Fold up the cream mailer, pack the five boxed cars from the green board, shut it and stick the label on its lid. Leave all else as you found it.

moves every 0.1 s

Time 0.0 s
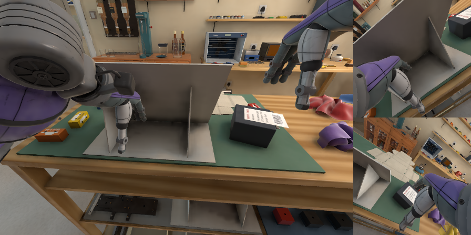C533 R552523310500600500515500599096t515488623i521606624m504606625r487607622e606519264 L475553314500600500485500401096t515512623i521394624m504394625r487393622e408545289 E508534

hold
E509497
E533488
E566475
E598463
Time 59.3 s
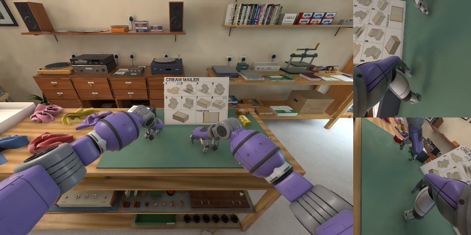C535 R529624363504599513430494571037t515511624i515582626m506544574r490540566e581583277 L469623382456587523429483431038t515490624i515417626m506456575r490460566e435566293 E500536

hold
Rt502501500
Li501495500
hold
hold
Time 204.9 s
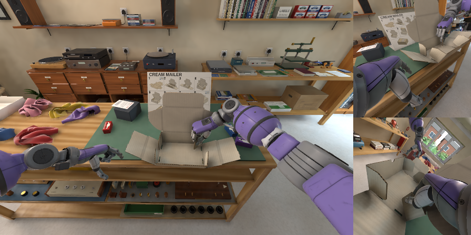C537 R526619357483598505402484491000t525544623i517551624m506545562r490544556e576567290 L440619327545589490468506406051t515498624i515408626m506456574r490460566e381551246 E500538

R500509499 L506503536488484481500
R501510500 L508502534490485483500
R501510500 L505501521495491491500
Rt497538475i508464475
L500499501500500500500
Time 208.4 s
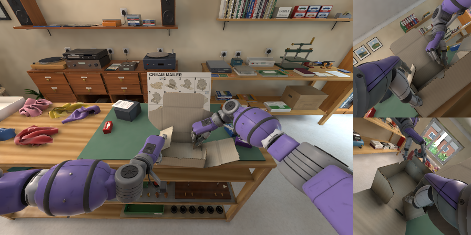C537 R526620357483598506402483490000t526546623i517552624m506545562r490544556e576567290 L488609339511584554479555419052t515499624i515408625m506456574r490460566e405566276 E500538

L507505505488495510500
L504503503492497506500
Lt501496500
hold
L501502501
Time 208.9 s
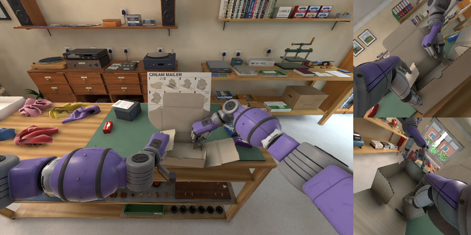C537 R526620357483598506402483490000t526546623i517552624m506545562r490544556e576567290 L490610339501590544478544413051t515498624i515408625m506456574r490460566e410564281 E500538

R500508500
R500505501
R500503501499501499500
R502503497501505499500 Lt501498501
R503503493502510498500
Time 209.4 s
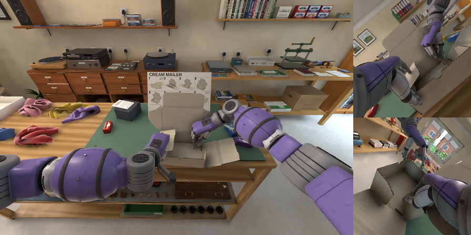C537 R526619356484598508401485493000t526546623i517552624m506545562r490544556e579568289 L490610339501590544478543413051t515498624i515408625m506456574r490460566e410564281 E500538

R504503491502512498500e528506483
R504503491502512499500
R505503492503512498500
R506502492503512498500t496536477 Li500502501
R506502492502512498500
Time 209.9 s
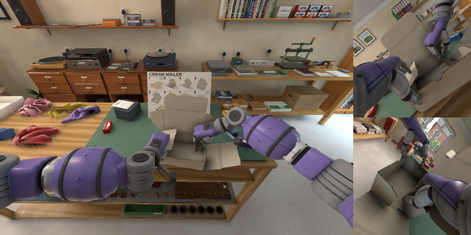C537 R528619352491598516402489514000t526546622i517553624m506545562r490544556e592570280 L490610339501590544478543413050t515497625i515406625m506456574r490460566e410564281 E500538

R506503494502511499500 Lt500500499i500504500
R504505496502507499500
R503507498i509461473 Lt500501499i500505500
R502509499
R502510499499501500500
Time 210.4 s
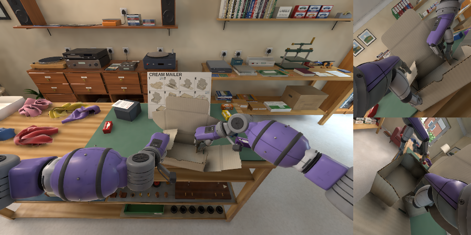C537 R529620351494598520403489524000t526548622i516554625m506545562r490544556e595570277 L490610339501590544478543413051t515497624i515407625m506456574r490460566e410564281 E500538

Rt496534479
Li501505501
hold
hold
L502504507493508506500i501505501
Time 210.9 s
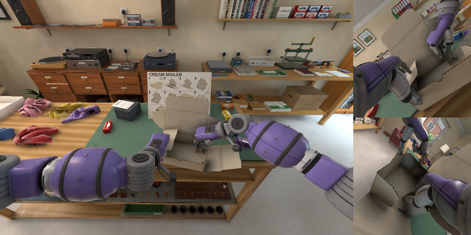C537 R529620351493598520404488524000t526548622i516554625m506545562r490544556e595571276 L490610339501590544478543413051t516498624i515407625m506456574r490460566e410565281 E500538

L503506512486515512500e502473514
L505507509485512517500i501504500e514472522
R502510499 L506508505487505523500t499500501i501501500e528479526
L506510502489502527500t498499501e538486526
Rt497534477i509461474 L505511501489501528500i501500500e543489524
